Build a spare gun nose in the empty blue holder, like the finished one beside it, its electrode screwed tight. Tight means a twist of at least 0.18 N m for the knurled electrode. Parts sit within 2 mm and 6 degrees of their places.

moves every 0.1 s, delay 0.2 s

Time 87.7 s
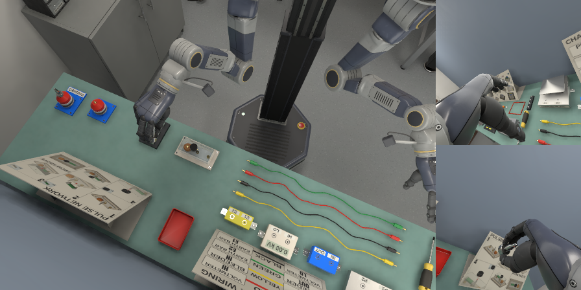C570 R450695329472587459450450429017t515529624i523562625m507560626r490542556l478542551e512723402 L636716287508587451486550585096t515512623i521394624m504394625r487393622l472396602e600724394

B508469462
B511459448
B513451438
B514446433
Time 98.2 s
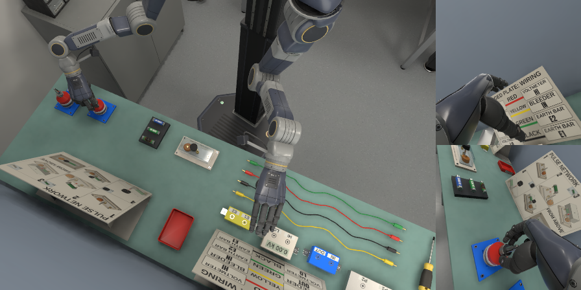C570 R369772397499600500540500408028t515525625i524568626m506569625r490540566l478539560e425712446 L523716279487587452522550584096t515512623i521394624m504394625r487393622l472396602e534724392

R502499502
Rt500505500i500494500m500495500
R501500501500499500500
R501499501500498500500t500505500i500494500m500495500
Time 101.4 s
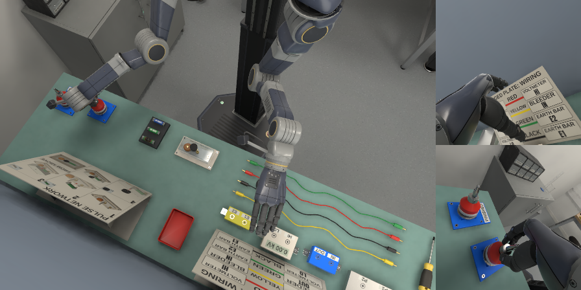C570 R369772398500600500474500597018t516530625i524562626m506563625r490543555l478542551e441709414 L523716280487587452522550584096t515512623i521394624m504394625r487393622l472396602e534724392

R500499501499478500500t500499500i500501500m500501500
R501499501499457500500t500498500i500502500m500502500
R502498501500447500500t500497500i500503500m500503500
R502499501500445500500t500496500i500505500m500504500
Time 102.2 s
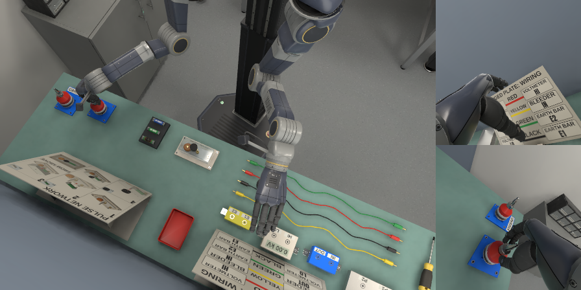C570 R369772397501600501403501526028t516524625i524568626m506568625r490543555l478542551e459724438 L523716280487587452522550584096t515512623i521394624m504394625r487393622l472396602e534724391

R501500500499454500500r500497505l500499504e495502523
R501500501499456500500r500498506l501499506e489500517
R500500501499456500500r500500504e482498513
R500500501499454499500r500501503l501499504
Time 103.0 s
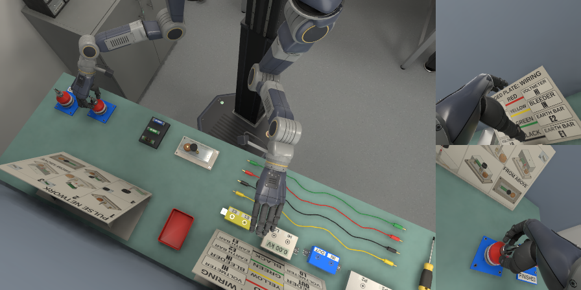C570 R369772397500600501451501413028t515525625i524569626m506569625r490541564l479539559e451724450 L523716280487587452522550584096t515512623i521394624m504394625r487393622l472396602e534724392

R500499502499446499500
R500498501499463499500
R501497501
R502498501
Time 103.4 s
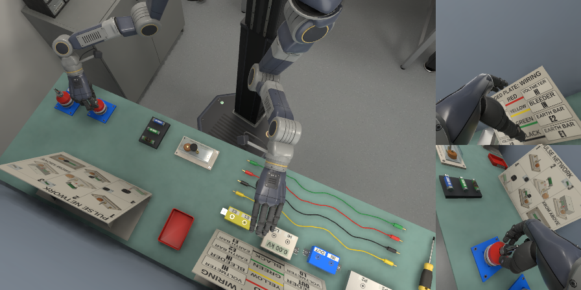C570 R369772397500600500535500406028t515525625i524569626m506569625r490540566l478539559e425712447 L523716280487587452522550584096t515512623i521394624m504394625r487393622l472396602e534724392

R501498501500500500500
hold
Rt500504500i499496500m500498501
Rt500506500i499494500m500496501
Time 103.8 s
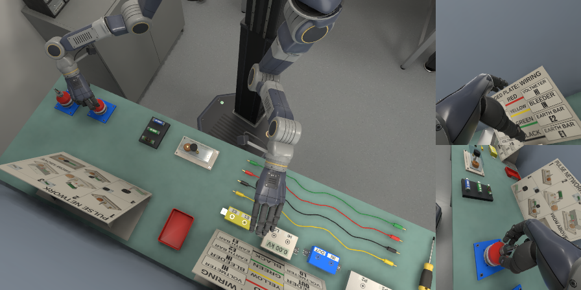C570 R369772398500600500541500409028t515525625i524569626m506569625r490540566l478539559e425712446 L523716280487587452522550584096t515512623i521394624m504394625r487393622l472396602e534724392

R501500501500499500500t500506500i500494500m500495500
R501500501500498500500t500501500i500495500m500494500
Rt500505499i500498499m500498499
Rt501510497i499496498m500497498r500500498l501500498
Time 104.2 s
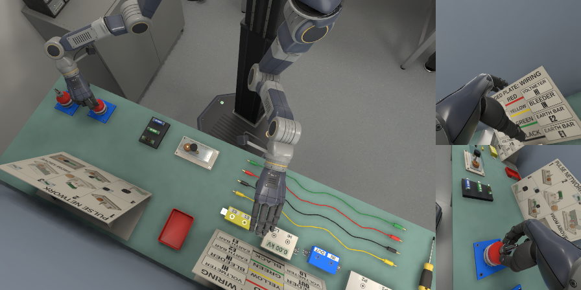C570 R369772398501600500542500409021t515529625i524564626m506565626r490540566l478539559e424711446 L523716280487587452522550584096t515512623i521394624m504394625r487393622l472396602e534724392

R502499500500502501500t501512496i499495498r500500497
R502499500500519501500t501509497i499496499l501500497
R501499500500540500500r500500497e539525512
R502499501500552500500i499495499r500500497l500500498
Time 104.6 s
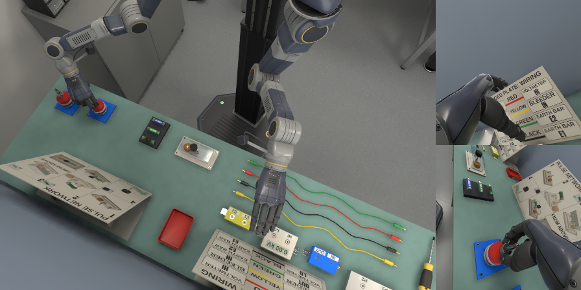C570 R369772397500600500538500408018t515530624i524563625m506564625r490540564l479539558e428714447 L523716279487587452522550584096t515512623i521394624m504394625r487393622l472396602e534724392

R502499500500555500500t502510497i499494498m500496498l500500498
R502499500500554500500t502511497m500495498r500500497l500500498
R501498499500551501500t502512497i499494498l500501498e541511496
R500498499500549501500r500501497l500501498e534507491
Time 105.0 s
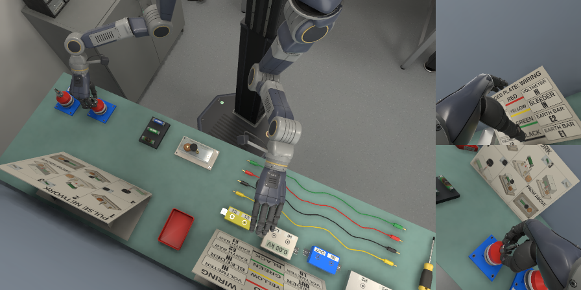C570 R369773398501600500464500407018t514530624i524563625m506564625r490540561l479539555e449724450 L523716280487587452522550584096t515512623i521394624m504394625r487393622l472396602e534724392

R500498500501546501500l500501498e524503489
R501498501501545500500r499501498l500501498e516501487
R500498500500545501500e509499483
R500498500501546501500
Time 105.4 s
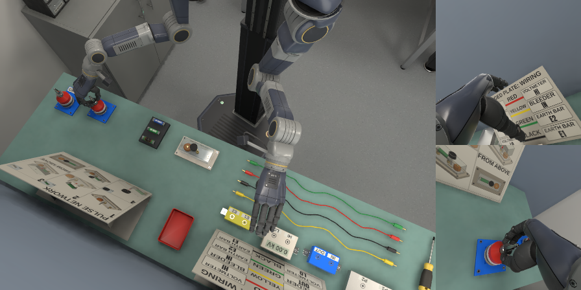C570 R369773398501600500411501454018t514531624i524563625m506564625r490541558l479541552e461726446 L523716279487587452522550584096t515512623i521394624m504394625r487393622l472396602e534724392

R501499500501549500500t503511497i499493498r500501499l500501499e492495472
R501499500501553500500
R501499499501555500500
R500498500501555500500
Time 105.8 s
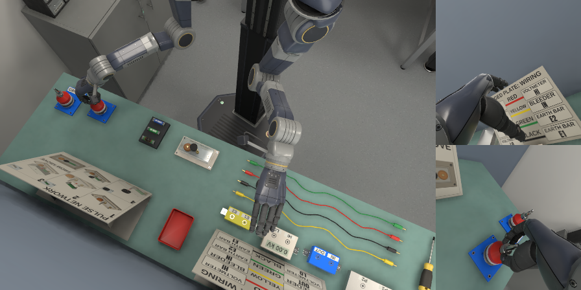C570 R369773398500600499403501524018t515531624i524563625m506564625r490542556l478542551e459724436 L523716279487587452522550584096t515512623i521394624m504394625r487393622l472396602e534724391

R501498500501555499500
R501499500501555499500
R501498500501539500500
R502497500501517500500
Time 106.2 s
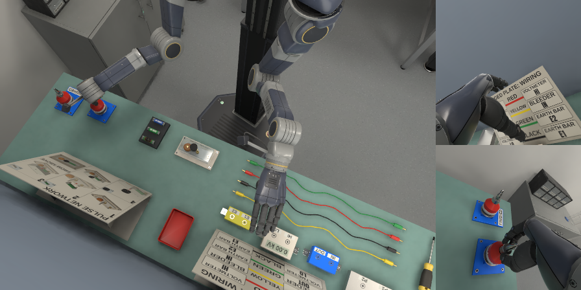C570 R369773398500600499452501587018t515531624i524563625m506564625r490542556l478542551e445712416 L523716279487587452522550584096t515512623i521394624m504394625r487393622l472396602e534724392

hold
hold
R501498501
hold
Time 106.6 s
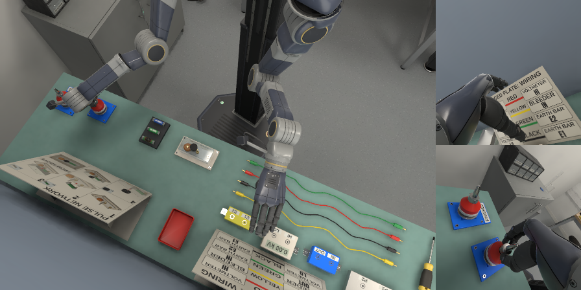C570 R369773397500600501475499597018t515531624i524563625m506564625r490542556l478542551e441709413 L523716279487587452522550584096t515512623i521394624m504394625r487393622l472396602e534724392

hold
R500498500
R500498501499500500500
hold
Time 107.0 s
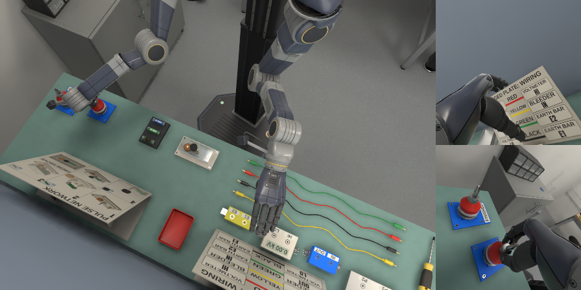C570 R369773397500600501475499597018t515531624i524563625m506564625r490542556l478542551e441709413 L523716279487587452522550584096t515512623i521394624m504394625r487393622l472396602e534724392

hold
Rt502510497m500497499r500501500
R501498500500497500500t501505499i499497499m500498499
R501498500500478500500t500499500i500501500m500501500r500499500
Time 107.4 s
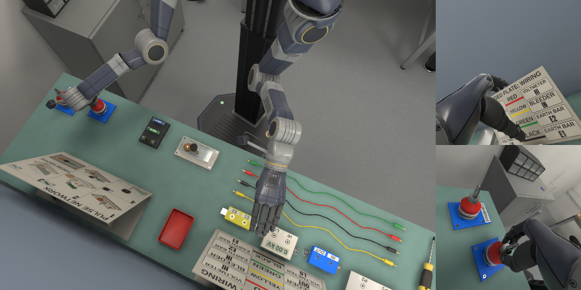C570 R368773398500600500475500597018t515531624i524563625m506564625r490542556l478542551e441709414 L523716279487587452522550584096t515512623i521394624m504394625r487393622l472396602e534724392

R501498501500457500500t500498500i500502500m500502500r500499500
R502498501500447500500t499497500i500503500m500503500
R502499501500445500500i500503500m500503500
R502500501500445500500t500499500m500502500
